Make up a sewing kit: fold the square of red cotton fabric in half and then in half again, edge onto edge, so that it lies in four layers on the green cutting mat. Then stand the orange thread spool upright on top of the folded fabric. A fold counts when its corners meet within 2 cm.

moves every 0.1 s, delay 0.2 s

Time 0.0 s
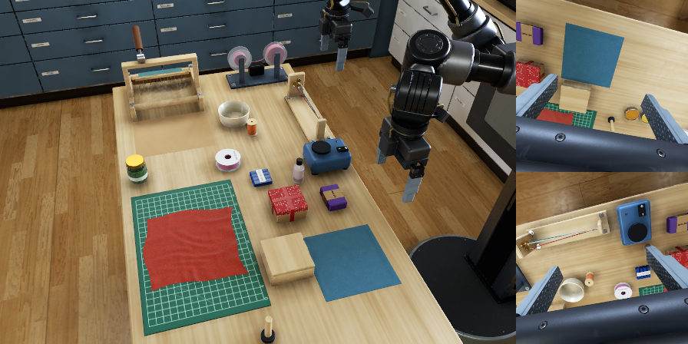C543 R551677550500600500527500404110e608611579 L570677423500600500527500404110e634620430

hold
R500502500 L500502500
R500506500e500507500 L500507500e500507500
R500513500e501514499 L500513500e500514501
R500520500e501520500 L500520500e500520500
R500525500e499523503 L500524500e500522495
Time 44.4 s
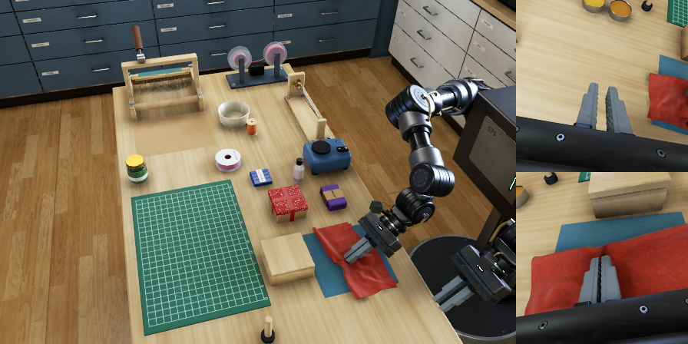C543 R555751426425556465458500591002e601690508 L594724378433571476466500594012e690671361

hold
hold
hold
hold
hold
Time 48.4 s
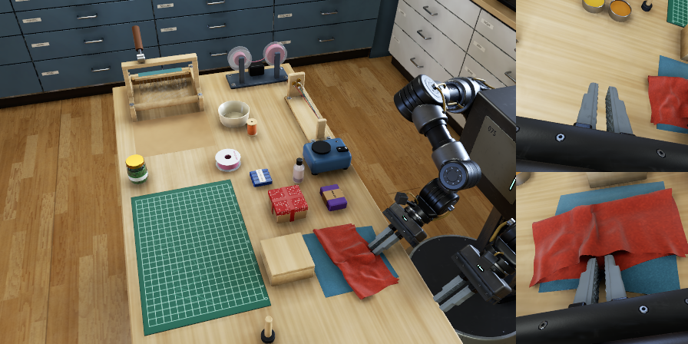C543 R573752435426558466458500591009e605682507 L594724378433571476466500594012e690671361

hold
hold
hold
R500503500501499499529
hold
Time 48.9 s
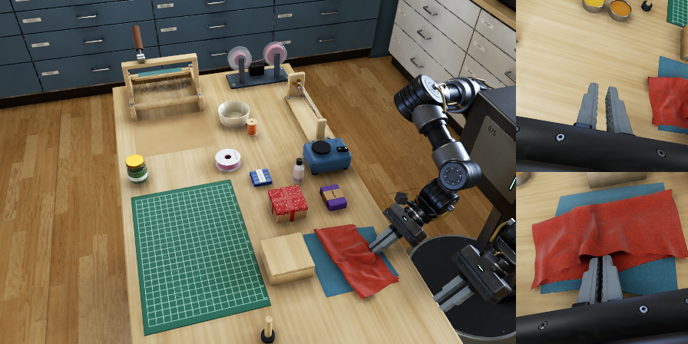C543 R573752435426558466458500591004e605682507 L594724378433571476466500594012e690671361

hold
hold
R500503499
hold
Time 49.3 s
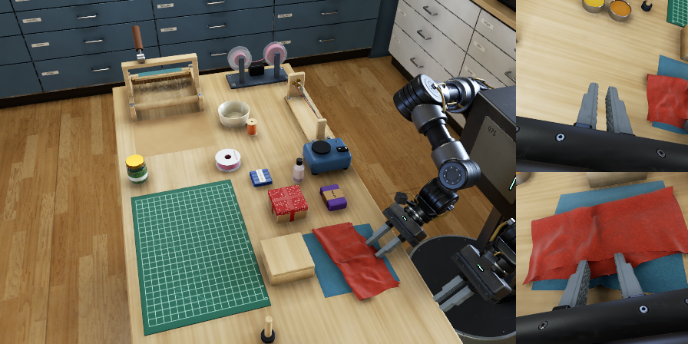C543 R573752435427558466457500590033e605682508 L594724378433571476466500594012e690671360

hold
R500503499500500500500
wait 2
R506496502e506490500 L495505507501501497500
R511490504e512480501 L489510516502501494500
R510484508501499499500e509477507 L484514524503502492500
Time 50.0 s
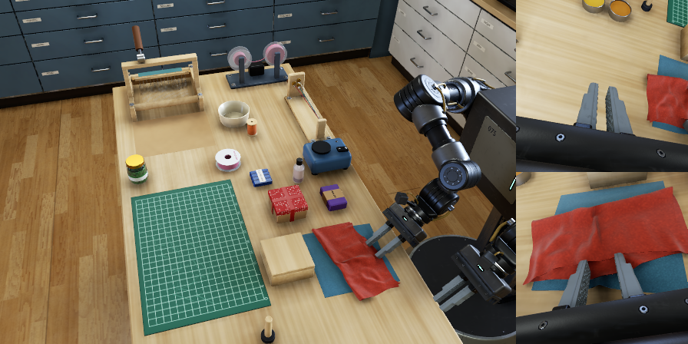C543 R573752435426558466458500591033e606681507 L594724378434571476466500594012e689671361

R507483513501498497500e504475515 L481517528503502492500
R501484522502494494500e495471531 L476522531503503491500
R497487529504491492500 L473526532503504491500
R494491529504491492500 L476523527502503493500
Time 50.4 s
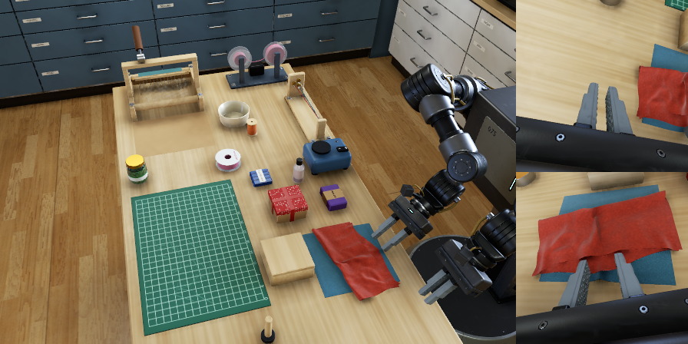C543 R577746439429561464455500589033e608670514 L587731388441579481469500595012e674666368

R495494523504492494500 L483517520501502495500
R498497513 L492509510
R500498504501499499500
R501499500500500499500
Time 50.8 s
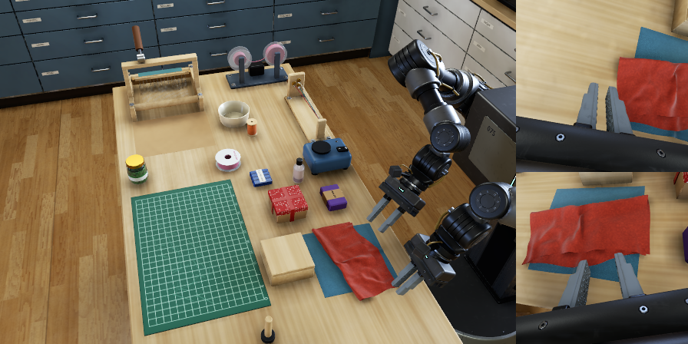C543 R575742450439569460445500583033e601666529 L578739398449585485473500596012e662667374

hold
hold
R498505501500505500500 L493504504500500500488
R497509502500510500500 L486510508
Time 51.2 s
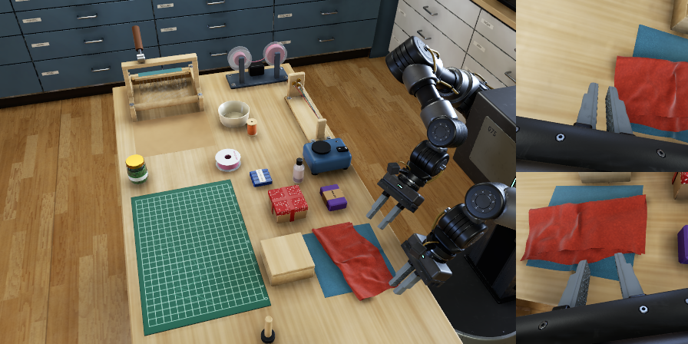C543 R575742450440569460444500583033e600666529 L578740398449585485473500596012e662667374

R495514503500512500500 L481516510
R494516504500511500500 L479520511
R495515502500507500500 L482519510
R497512500 L488517507e486506508
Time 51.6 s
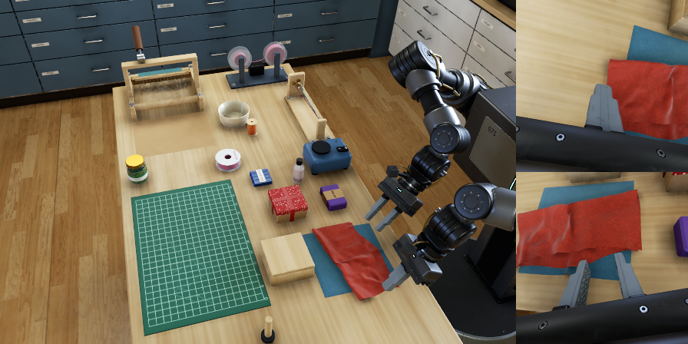C543 R573747451435569469457500591033e602669522 L571745402449585485473500596000e654670378

R499511499 L494514504
R500510500 L497511501500501500500
R500507500 L498507499
L497504497500503500500
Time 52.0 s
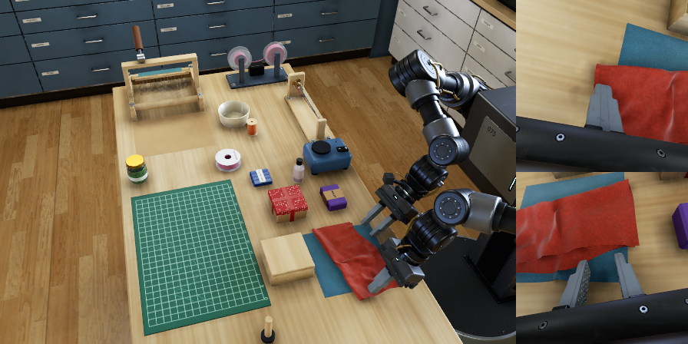C543 R572751451434570471460500591033e602672520 L567751404449585485473500596000e649673380

R500503500 L494501493500506500500
L491501487500509500500
L488501482500510500500e506514485
L488501480500509500500e506518483
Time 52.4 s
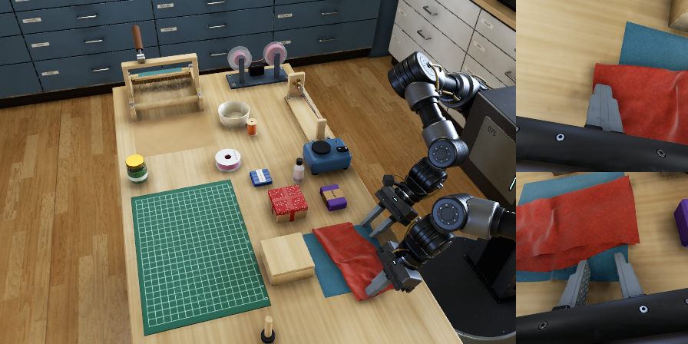C543 R572752451434569471460500591033e601672520 L565752402448585489479500598000e650675377

L492501479500506500500
L496501476500503500500
L499501472
L500501470
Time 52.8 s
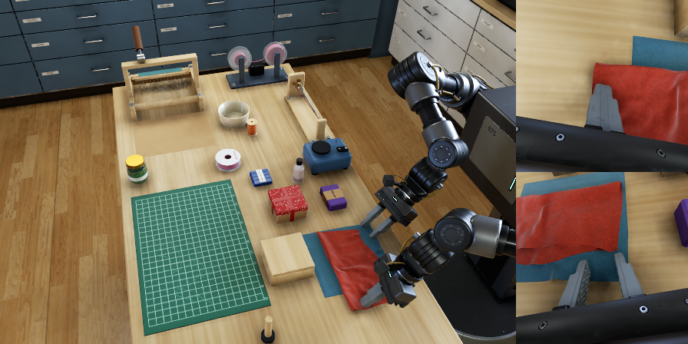C543 R572752451434569471460500591033e601672520 L561752392447585495490500599000e653680372

L501501473
L501501480
L501501489
hold
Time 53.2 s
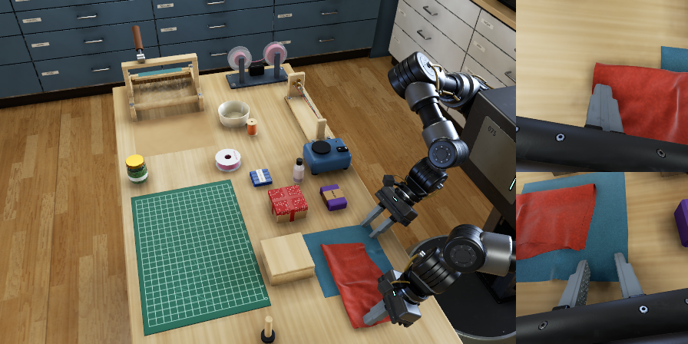C543 R572752451434569471460500591033e601672520 L562752382447585495490500600000e657682368

hold
hold
L504501497500497500500
L510501493500494500500
L517501489500490501500
